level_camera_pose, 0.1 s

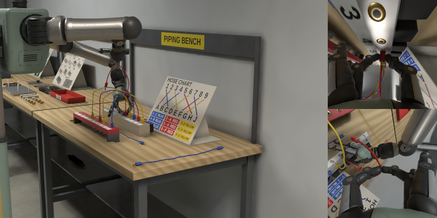R -245 272 2384, -13 64 76, -11 -77 63, 0, tips 0 -11 129, 23 89 140, 0 4 131, -23 78 145. L -205 528 2390, 23 77 -59, 91 5 42, 8, tips 0 14 144, 23 -85 142, 0 -12 146, -23 -84 143. Base. Camera 608, 0 21 98, 100 0 0
R439568846487564576489423563000t500500500i500500500m500500500r500500500 L449632847523577441591505542008t500500500i500500500m500500500r500500500 B500500500

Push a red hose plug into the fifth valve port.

Rt500505497i500501500m500494496 L449632847523577441591505542000t500498499i500498499m500504498r500501500
